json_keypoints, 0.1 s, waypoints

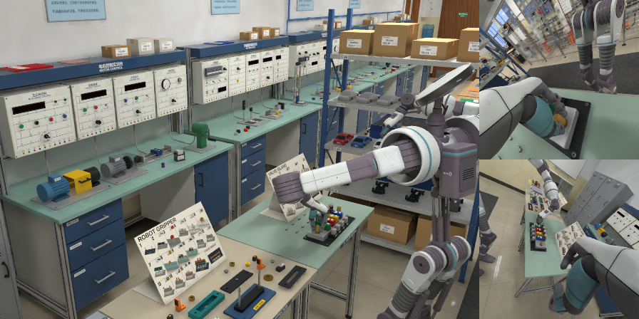R 596 -400 385, 0 0 -100, 17 99 0, 22, tips 24 29 133, 25 88 135, 9 54 92. L 442 255 65, -1 1 -100, 35 94 1, 2, tips 16 -39 155, 36 -67 155, 9 -56 87. Base. Camera -1104 1653 1169, 81 -49 -34, -52 -86 0
{"right": {"points": [595.8, -400.4, 504.9, 592.7, -420.5, 384.9, 599.7, -379.5, 385.0], "thumb": [24.5, 29.1, 132.9], "index": [25.1, 87.6, 134.6], "middle": [8.7, 54.5, 92.5]}, "left": {"points": [443.4, 253.4, 185.1, 446.3, 265.2, 65.2, 438.6, 244.9, 65.0], "thumb": [15.5, -39.3, 154.8], "index": [36.2, -67.3, 155.0], "middle": [9.0, -55.6, 87.1]}, "base": [0.0, 0.0, 0.000]}

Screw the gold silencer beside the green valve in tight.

{"right": {"points": [597.9, -401.0, 504.0, 594.2, -421.8, 384.0, 601.5, -379.6, 384.1], "thumb": [24.5, 29.0, 132.8], "index": [25.0, 87.6, 134.5], "middle": [8.7, 53.8, 92.2]}, "left": {"points": [444.8, 251.5, 183.3, 447.9, 261.5, 63.4, 440.7, 242.9, 63.3], "thumb": [6.5, -44.3, 152.8], "index": [39.2, -67.3, 154.0], "middle": [9.0, -55.6, 87.2]}, "base": [0.1, -0.3, 0.000]}
